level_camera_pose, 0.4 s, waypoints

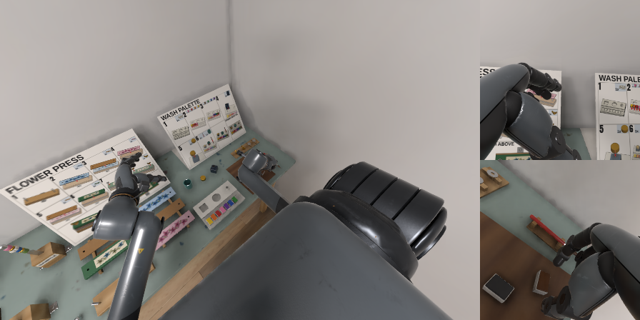R 119 685 464, -1 100 1, 72 0 69, 28, tips 17 16 124, 26 77 125, 6 44 75, -13 41 67. L -305 462 319, 24 65 73, 79 30 -53, 96, tips 17 13 122, 29 -106 123, 6 -107 125, -18 -107 121. Base. Camera 1535, 0 79 61, 100 0 0
R530671366499600501572500569028t500500500i500500500m500500500r500500500 L424615330524565573579530447096t500500500i500500500m500500500r500500500 B500500500

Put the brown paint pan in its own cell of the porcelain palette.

R530679368499600501572500569028i500500501m500500499
